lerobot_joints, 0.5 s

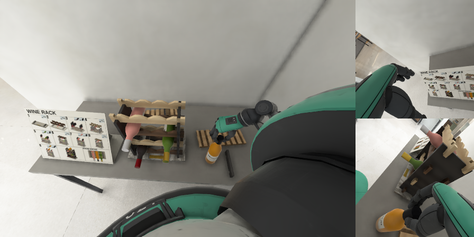R joints -38 29 34 127 75 -81 -60, 247 -336 223, 0 0 -100, 57 82 0, 18, tips 18 28 124, 25 59 125, 10 62 125, -10 43 56, -22 41 51. L joints 69 47 -14 96 53 -115 15, 484 356 626, 0 0 -100, -100 0 0, 96, tips 15 12 123, 21 -106 124, 4 -106 125, -13 -107 122, -28 -104 102. Torso joints 425. Base. Head -27 50. Camera 70 -34 720, 57 -29 -77, -45 -89 0
{"right_j1.pos": -38.4, "right_j2.pos": 29.3, "right_j3.pos": 34.4, "right_j4.pos": 127.2, "right_j5.pos": 74.9, "right_j6.pos": -81.4, "right_j7.pos": -60.5, "right_grip.pos": 19, "right_thumb_x.pos": 17.8, "right_thumb_y.pos": 27.5, "right_thumb_z.pos": 124.5, "right_index_x.pos": 24.9, "right_index_y.pos": 59.2, "right_index_z.pos": 124.7, "right_middle_x.pos": 9.7, "right_middle_y.pos": 62.3, "right_middle_z.pos": 124.8, "right_ring_x.pos": -10.0, "right_ring_y.pos": 42.9, "right_ring_z.pos": 55.7, "right_little_x.pos": -21.8, "right_little_y.pos": 41.4, "right_little_z.pos": 51.3, "left_j1.pos": 69.1, "left_j2.pos": 46.6, "left_j3.pos": -13.9, "left_j4.pos": 96.0, "left_j5.pos": 53.3, "left_j6.pos": -115.0, "left_j7.pos": 15.4, "left_grip.pos": 100, "left_thumb_x.pos": 15.0, "left_thumb_y.pos": 12.0, "left_thumb_z.pos": 123.1, "left_index_x.pos": 21.1, "left_index_y.pos": -105.7, "left_index_z.pos": 124.2, "left_middle_x.pos": 4.0, "left_middle_y.pos": -106.2, "left_middle_z.pos": 125.3, "left_ring_x.pos": -12.6, "left_ring_y.pos": -106.9, "left_ring_z.pos": 121.5, "left_little_x.pos": -28.1, "left_little_y.pos": -104.4, "left_little_z.pos": 102.2, "t1.pos": 424.6, "forward.pos": 0.0, "left.pos": 0.0, "turn_left.pos": 0.0, "pan.pos": -26.9, "tilt.pos": 50.0}

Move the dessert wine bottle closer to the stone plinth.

{"right_j1.pos": -38.5, "right_j2.pos": 29.2, "right_j3.pos": 34.2, "right_j4.pos": 126.9, "right_j5.pos": 74.7, "right_j6.pos": -81.2, "right_j7.pos": -60.8, "right_grip.pos": 25, "right_thumb_x.pos": 17.6, "right_thumb_y.pos": 24.9, "right_thumb_z.pos": 124.6, "right_index_x.pos": 25.4, "right_index_y.pos": 61.7, "right_index_z.pos": 124.8, "right_middle_x.pos": 10.6, "right_middle_y.pos": 65.9, "right_middle_z.pos": 125.0, "right_ring_x.pos": -10.2, "right_ring_y.pos": 42.8, "right_ring_z.pos": 55.5, "right_little_x.pos": -21.1, "right_little_y.pos": 40.6, "right_little_z.pos": 51.7, "left_j1.pos": 69.1, "left_j2.pos": 46.6, "left_j3.pos": -13.9, "left_j4.pos": 95.9, "left_j5.pos": 53.3, "left_j6.pos": -115.0, "left_j7.pos": 15.4, "left_grip.pos": 100, "left_thumb_x.pos": 15.0, "left_thumb_y.pos": 12.0, "left_thumb_z.pos": 123.1, "left_index_x.pos": 21.1, "left_index_y.pos": -105.7, "left_index_z.pos": 124.2, "left_middle_x.pos": 4.0, "left_middle_y.pos": -106.2, "left_middle_z.pos": 125.3, "left_ring_x.pos": -12.6, "left_ring_y.pos": -106.9, "left_ring_z.pos": 121.5, "left_little_x.pos": -28.2, "left_little_y.pos": -104.4, "left_little_z.pos": 102.2, "t1.pos": 424.5, "forward.pos": 0.0, "left.pos": 0.0, "turn_left.pos": 0.0, "pan.pos": -26.8, "tilt.pos": 50.0}
